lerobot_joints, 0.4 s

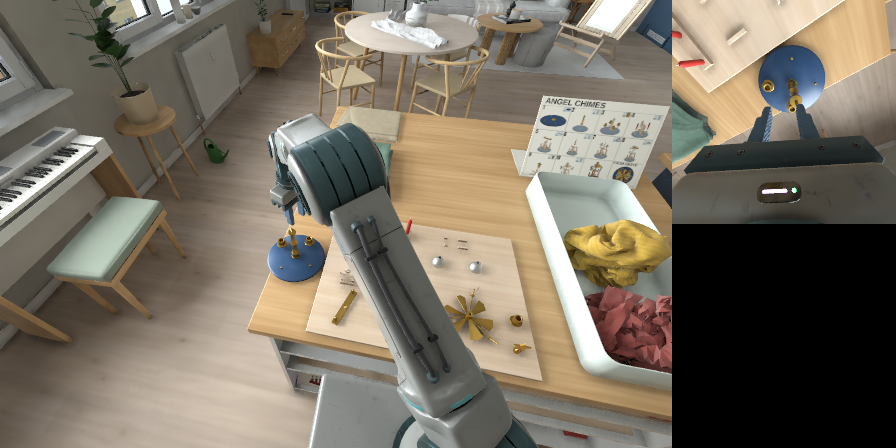R joints -46 46 -15 78 13 58 -34, 547 371 179, 0 1 -100, -89 46 1, 34. Torso joints 612. Base. Head 10 48. Camera 1 164 782, 66 12 -74, 17 -99 0
{"j1.pos": -46.4, "j2.pos": 46.4, "j3.pos": -15.2, "j4.pos": 77.6, "j5.pos": 13.5, "j6.pos": 57.6, "j7.pos": -34.4, "grip.pos": 31, "t1.pos": 612.4, "forward.pos": 0.0, "left.pos": 0.0, "turn_left.pos": 0.0, "pan.pos": 9.9, "tilt.pos": 48.1}

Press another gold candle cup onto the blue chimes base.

{"j1.pos": -40.2, "j2.pos": 38.2, "j3.pos": -14.2, "j4.pos": 97.2, "j5.pos": 12.4, "j6.pos": 46.2, "j7.pos": -47.2, "grip.pos": 31, "t1.pos": 612.5, "forward.pos": 0.0, "left.pos": 0.0, "turn_left.pos": 0.0, "pan.pos": 9.9, "tilt.pos": 48.0}
